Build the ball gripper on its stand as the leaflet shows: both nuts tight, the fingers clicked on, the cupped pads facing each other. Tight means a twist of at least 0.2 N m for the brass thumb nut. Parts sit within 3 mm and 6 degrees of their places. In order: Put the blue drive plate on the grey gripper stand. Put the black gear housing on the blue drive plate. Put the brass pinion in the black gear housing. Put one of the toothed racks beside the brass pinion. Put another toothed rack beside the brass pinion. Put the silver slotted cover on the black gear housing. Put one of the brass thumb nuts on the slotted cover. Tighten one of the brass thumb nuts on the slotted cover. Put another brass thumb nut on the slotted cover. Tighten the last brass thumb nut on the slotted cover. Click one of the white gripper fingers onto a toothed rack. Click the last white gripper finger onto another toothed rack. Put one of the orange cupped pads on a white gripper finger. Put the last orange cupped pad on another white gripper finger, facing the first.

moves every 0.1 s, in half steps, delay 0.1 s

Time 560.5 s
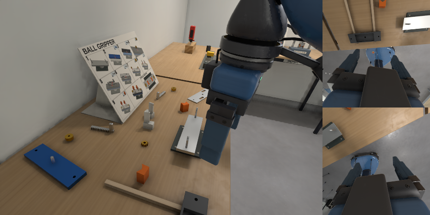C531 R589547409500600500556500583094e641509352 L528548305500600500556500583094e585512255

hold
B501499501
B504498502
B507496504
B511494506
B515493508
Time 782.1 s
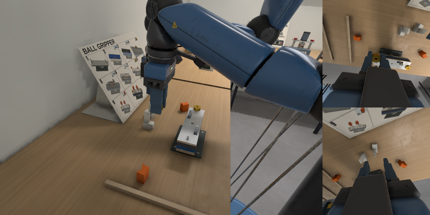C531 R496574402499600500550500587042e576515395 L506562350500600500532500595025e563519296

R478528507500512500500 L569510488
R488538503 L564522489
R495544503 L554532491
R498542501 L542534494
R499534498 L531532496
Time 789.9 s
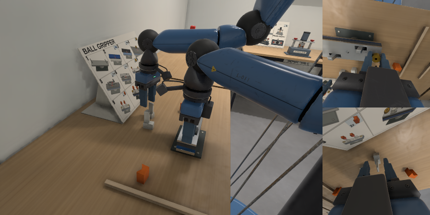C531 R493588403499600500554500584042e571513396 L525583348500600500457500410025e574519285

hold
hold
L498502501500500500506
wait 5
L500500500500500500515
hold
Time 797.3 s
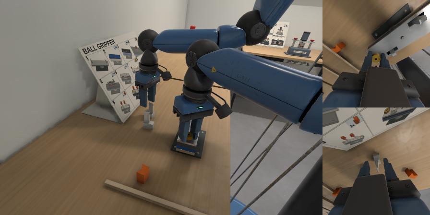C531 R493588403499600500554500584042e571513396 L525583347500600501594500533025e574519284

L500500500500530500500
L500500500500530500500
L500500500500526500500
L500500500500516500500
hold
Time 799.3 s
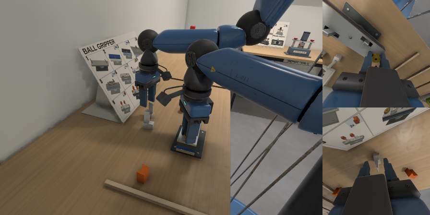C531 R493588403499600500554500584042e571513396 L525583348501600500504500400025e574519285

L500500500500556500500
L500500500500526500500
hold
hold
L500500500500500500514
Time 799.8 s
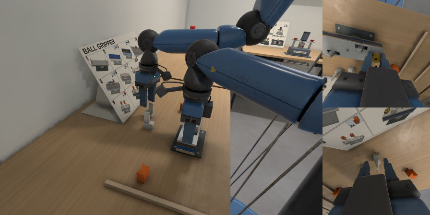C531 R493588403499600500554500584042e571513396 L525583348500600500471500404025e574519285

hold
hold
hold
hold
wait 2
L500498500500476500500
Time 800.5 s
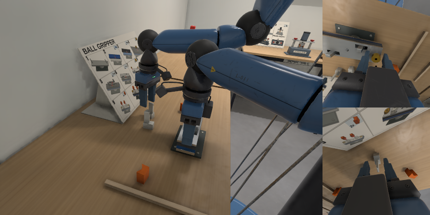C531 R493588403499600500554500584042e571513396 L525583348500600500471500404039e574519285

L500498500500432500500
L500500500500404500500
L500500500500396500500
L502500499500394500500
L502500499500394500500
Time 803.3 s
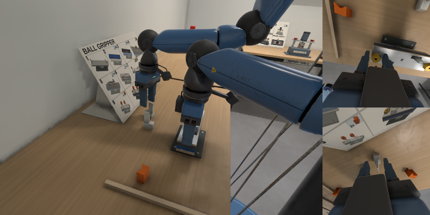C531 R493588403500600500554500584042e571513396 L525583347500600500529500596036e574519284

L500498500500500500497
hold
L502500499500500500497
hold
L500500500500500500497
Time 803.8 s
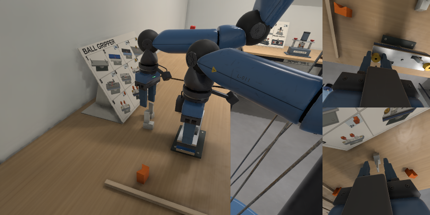C531 R493588403500600500554500584042e571513396 L526583347500600500529500596030e574519284

hold
L500500500500500500497
hold
L500500500500500500497
hold
L500500500500500500497
L500500500500500500497
L500500500500500500497
L500500500500500500497
L500500500500500500497
L500500500500500500497
L500500500500500500497
L500500500500500500497
L500500500500508500497
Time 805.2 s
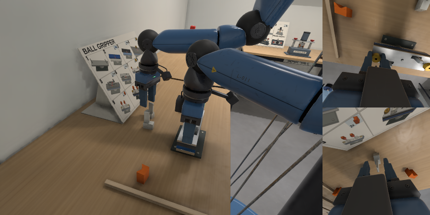C531 R493588403499600500554500584042e571513396 L525583347500600500529500596025e574519284

L500500500500536500497
L500500500500564500497
L500500500500576500497
L500500500500578500500
L500500500500578500500
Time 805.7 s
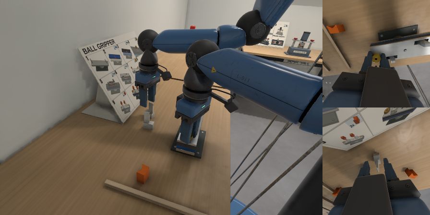C531 R493588403499600500554500584042e571513396 L525583347500600500576500565025e574519284

L500500500500578500500
L500500500500578500500
L500500500500576500500
L500500500500576500500
L500500500500578500500
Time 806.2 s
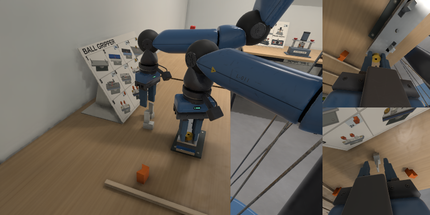C531 R493588403499600500554500584042e571513396 L525583347500600500600500497025e574519284

L500500500500578500500
L500500500500578500500
L500500500500578500500
L500500500500578500500
L500500500500578500500
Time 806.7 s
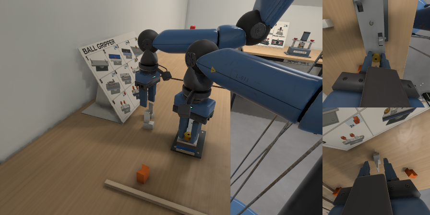C531 R493588403499600500554500584042e571513396 L525583347500600500571500430025e574519285

L500500500500578500500
L500500500500578500500
L500500500500576500500
L500500500500576500500
L500500500500578500500
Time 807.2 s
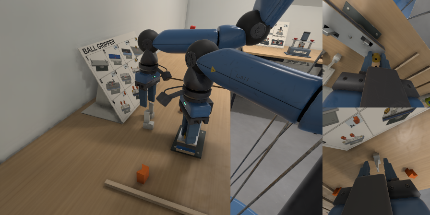C531 R493588403499600500554500584042e571513396 L525583348500600500505500400025e574519285

L500500500500570500500
L500500500500542500500
hold
hold
L500500500500500500514
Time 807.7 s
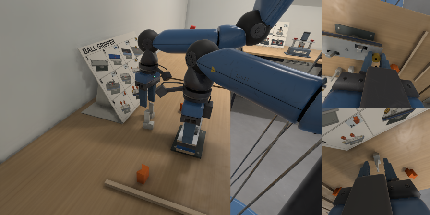C531 R493588403499600500554500584042e571513396 L525583348500600500471500404025e574519285

hold
hold
hold
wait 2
L500498500500490500500
L500498500500450500500
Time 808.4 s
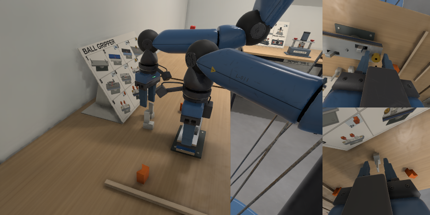C531 R493588403500600500554500584042e571513396 L525583348500600500472500404039e574519285

L500500500500412500500
L502500499500396500500
L502500499500394500500
L501500502500394500500
L501500502500394500500
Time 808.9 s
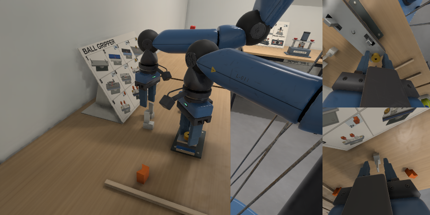C531 R493588403500600500554500584042e571513396 L525583348500600500555500416039e574519284

L500500500500394500500
L500500500500394500500
L500498500500394500500
L500498500500394500500
L502500499500394500500
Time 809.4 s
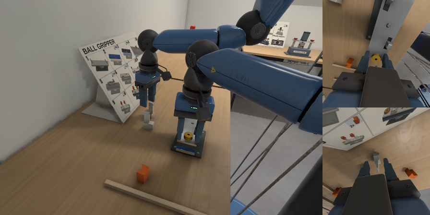C531 R493588403500600500554500584042e571513396 L525583347500600500600500503039e574519284

L502500499500394500500
L500500500500394500500
L500500500502394499500
L499500498502396499500
L499500498500426500500
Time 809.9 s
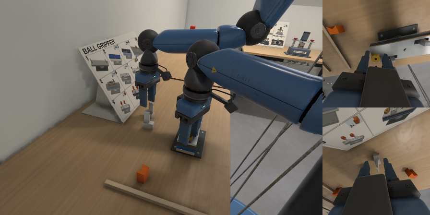C531 R493588403499600500554500584042e571513396 L525583347500600501550499587039e574519284

L500500500500470500500
hold
L501498502500500500500
hold
hold
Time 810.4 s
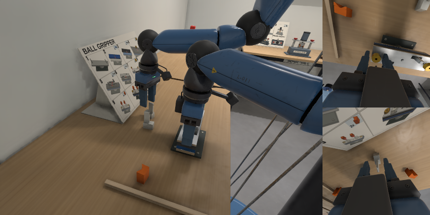C531 R493588403499600500554500584042e571513396 L525583347500600501529499596039e574519284

L500500500500500500497
hold
hold
L500500500500500500497
L500500500500500500497
hold
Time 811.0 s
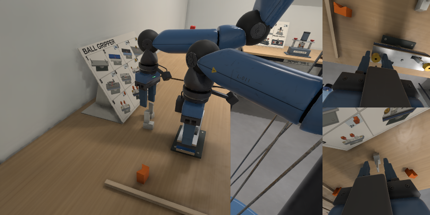C531 R493588403499600500554500584042e571513396 L525583347500600501529499596033e574519284

L500500500500500500497
hold
L500498500500500500497
hold
L500500500500500500497
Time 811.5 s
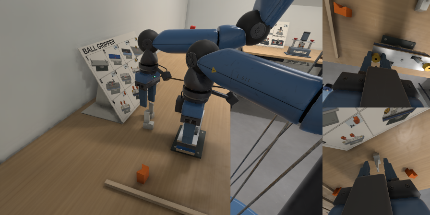C531 R493588403499600500554500584042e571513396 L525583347500600501529499596027e574519284

hold
L500500500500500500497
hold
L502500499500500500497
L502500499500500500497
L502500499500500500497
L500500500500500500497
L500500500500500500497
L500500500500500500497
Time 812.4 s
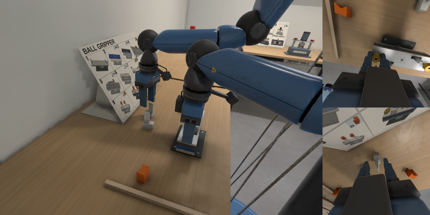C531 R493588403500600500554500584042e571513396 L525583347500600501529499596025e574519284

L500500500500500500497
L500500500500500500497
L500500500500510500497
L500500500500540500497
L500500500500568500497
L502500499500576500497
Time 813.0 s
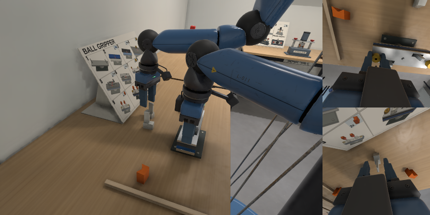C531 R493588403499600500554500584042e571513396 L525583347500600501548499588025e574519284

L502500499500576500500
L502500499500578500500
L500500500500578500500
L500500500500578500500
L500500500500578500500
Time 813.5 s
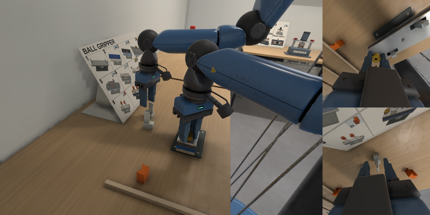C531 R493588403499600500554500584042e571513396 L525583347500600501595499532025e574519284

L500500500500578500500
L500500500500576500500
L500500500500576500500
L500500500500578500500
L500500500500578500500
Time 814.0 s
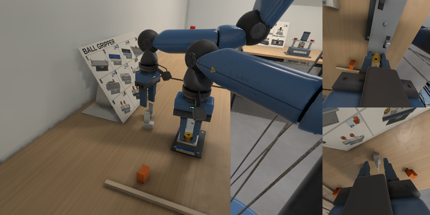C531 R493588403499600500554500584042e571513396 L525583347501600500591499459025e574519285

L500500500500578500500
L500500500500578500500
L500500500500578500500
L500500500500578500500
L500500500500578500500
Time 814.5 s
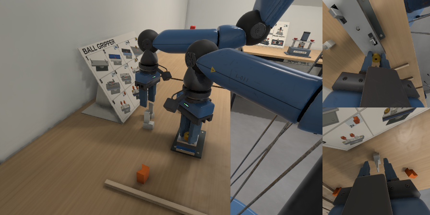C531 R493588403499600500554500584042e571513396 L525583348501600500539499408025e573519285

L500500500500576500500
L500500500500578500500
L500500500500568500500
L500500500500538500500
hold
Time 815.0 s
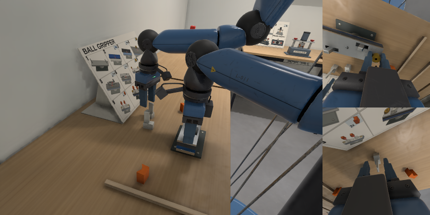C531 R493588403499600500554500584042e571513396 L525583348500600499473499404025e574519285

hold
L500500500500500500514
hold
hold
hold
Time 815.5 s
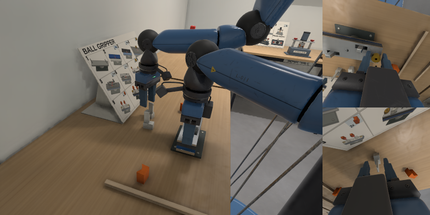C531 R493588403499600500554500584042e571513396 L525583348500600499471499404039e574519285

hold
hold
L500498500500486500500
L500498500500446500500
L500500500500410500500
L500500500500396500500
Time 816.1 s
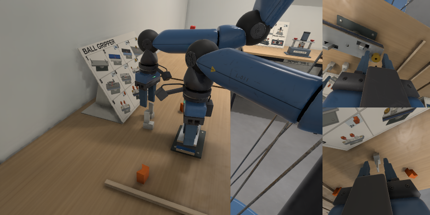C531 R493588403499600500554500584042e571513396 L525583348500600499509499400039e573519285

L500500500500394500500
L502500499500394500500
L502500499500394500500
L501500502500394500500
L501500502500394500500
